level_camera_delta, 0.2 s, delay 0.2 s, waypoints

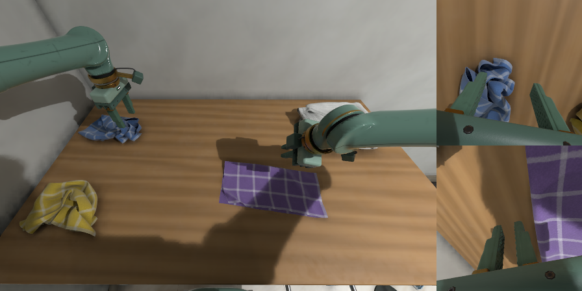R 203 418 327, -17 88 44, -15 42 -89, 16. L -299 381 439, 1 100 0, -13 0 -99, 60. Base. Head 0 50. Camera 1284, 0 77 64, 100 0 0

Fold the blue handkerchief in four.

R501501500500501500500 L484500502500495501500 B500500500 E501500
